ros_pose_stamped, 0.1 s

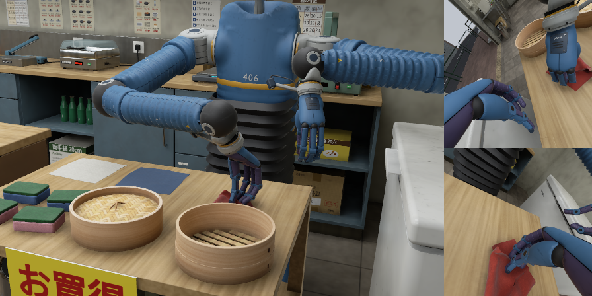R 702 127 768, 10 -7 -99, -81 57 -12, 8, tips 15 31 144, 23 55 142, 6 55 142, -10 52 137. L 595 272 878, -16 -6 -99, -91 -37 17, 32, tips 15 -18 144, 23 -64 142, 6 -65 142, -11 -66 138. Camera 1719 409 1229, -91 -29 -30, -31 95 3
right_pose: {position: {x: 0.7016, y: 0.1271, z: 0.7680}, orientation: {x: -0.462, y: 0.885, z: -0.054, w: 0.028}}
right_gripper: {position: 0.0085}
right_thumb: {thumb_x: 0.0147, thumb_y: 0.0313, thumb_z: 0.1439}
right_index: {index_x: 0.0228, index_y: 0.0546, index_z: 0.1416}
right_middle: {middle_x: 0.0058, middle_y: 0.0549, middle_z: 0.1417}
right_ring: {ring_x: -0.0103, ring_y: 0.0525, ring_z: 0.1372}
left_pose: {position: {x: 0.5947, y: 0.2720, z: 0.8779}, orientation: {x: 0.827, y: -0.555, z: -0.049, w: 0.070}}
left_gripper: {position: 0.0316}
left_thumb: {thumb_x: 0.0148, thumb_y: -0.0181, thumb_z: 0.1444}
left_index: {index_x: 0.0229, index_y: -0.0644, index_z: 0.1417}
left_middle: {middle_x: 0.0058, middle_y: -0.0650, middle_z: 0.1419}
left_ring: {ring_x: -0.0107, ring_y: -0.0657, ring_z: 0.1379}

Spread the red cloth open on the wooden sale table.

right_pose: {position: {x: 0.7032, y: 0.1256, z: 0.7680}, orientation: {x: -0.462, y: 0.884, z: -0.058, w: 0.029}}
right_gripper: {position: 0.0002}
right_thumb: {thumb_x: 0.0148, thumb_y: 0.0358, thumb_z: 0.1430}
right_index: {index_x: 0.0228, index_y: 0.0516, index_z: 0.1416}
right_middle: {middle_x: 0.0058, middle_y: 0.0508, middle_z: 0.1417}
right_ring: {ring_x: -0.0103, ring_y: 0.0483, ring_z: 0.1372}
left_pose: {position: {x: 0.5948, y: 0.2720, z: 0.8779}, orientation: {x: 0.827, y: -0.556, z: -0.048, w: 0.071}}
left_gripper: {position: 0.0314}
left_thumb: {thumb_x: 0.0150, thumb_y: -0.0188, thumb_z: 0.1444}
left_index: {index_x: 0.0229, index_y: -0.0645, index_z: 0.1416}
left_middle: {middle_x: 0.0058, middle_y: -0.0644, middle_z: 0.1418}
left_ring: {ring_x: -0.0106, ring_y: -0.0657, ring_z: 0.1378}
